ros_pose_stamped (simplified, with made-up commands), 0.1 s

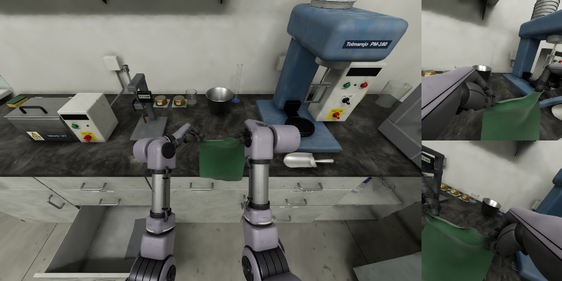R 696 -121 995, 25 25 -94, 97 1 26, 0, tips 13 40 124, 21 50 125, 5 45 124, -12 43 55, -28 40 51. L 697 29 993, 17 -75 -64, -97 0 -25, 0, tips 11 -48 124, 21 -49 125, 5 -55 127, -12 -43 55, -28 -40 51. Base. Head 0 46. Camera 244 0 1450, 70 0 -71, 0 -100 0
right_pose: {position: {x: 0.6965, y: -0.1213, z: 0.9946}, orientation: {x: 0.682, y: 0.709, z: 0.178, w: 0.002}}
right_gripper: {position: 0.0000}
right_thumb: {thumb_x: 0.0130, thumb_y: 0.0397, thumb_z: 0.1241}
right_index: {index_x: 0.0206, index_y: 0.0498, index_z: 0.1255}
right_middle: {middle_x: 0.0050, middle_y: 0.0453, middle_z: 0.1243}
right_ring: {ring_x: -0.0118, ring_y: 0.0428, ring_z: 0.0555}
right_little: {little_x: -0.0277, little_y: 0.0401, little_z: 0.0510}
left_pose: {position: {x: 0.6965, y: 0.0292, z: 0.9926}, orientation: {x: 0.604, y: -0.675, z: 0.369, w: 0.207}}
left_gripper: {position: 0.0000}
left_thumb: {thumb_x: 0.0108, thumb_y: -0.0477, thumb_z: 0.1237}
left_index: {index_x: 0.0205, index_y: -0.0489, index_z: 0.1251}
left_middle: {middle_x: 0.0050, middle_y: -0.0547, middle_z: 0.1273}
left_ring: {ring_x: -0.0118, ring_y: -0.0428, ring_z: 0.0553}
left_little: {little_x: -0.0277, little_y: -0.0402, little_z: 0.0511}
base: {forward: 0.0000, left: 0.0000, turn_left: 0.000}
head: {pan: 0.001, tilt: 0.799}

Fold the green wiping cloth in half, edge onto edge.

right_pose: {position: {x: 0.6911, y: -0.1216, z: 0.9916}, orientation: {x: 0.683, y: 0.709, z: 0.176, w: 0.002}}
right_thumb: {thumb_x: 0.0218, thumb_y: 0.0826, thumb_z: 0.0979}
right_index: {index_x: 0.0186, index_y: 0.0250, index_z: 0.1125}
right_middle: {middle_x: 0.0050, middle_y: 0.0258, middle_z: 0.1108}
right_ring: {ring_x: -0.0117, ring_y: 0.0428, ring_z: 0.0554}
right_little: {little_x: -0.0275, little_y: 0.0402, little_z: 0.0509}
left_pose: {position: {x: 0.6913, y: 0.0294, z: 0.9896}, orientation: {x: 0.605, y: -0.674, z: 0.369, w: 0.209}}
left_thumb: {thumb_x: 0.0220, thumb_y: -0.0893, thumb_z: 0.0971}
left_index: {index_x: 0.0187, index_y: -0.0253, index_z: 0.1125}
left_middle: {middle_x: 0.0050, middle_y: -0.0306, middle_z: 0.1112}
left_ring: {ring_x: -0.0116, ring_y: -0.0426, ring_z: 0.0556}
left_little: {little_x: -0.0274, little_y: -0.0397, little_z: 0.0514}
base: {forward: 0.0016, left: 0.0000, turn_left: -0.001}
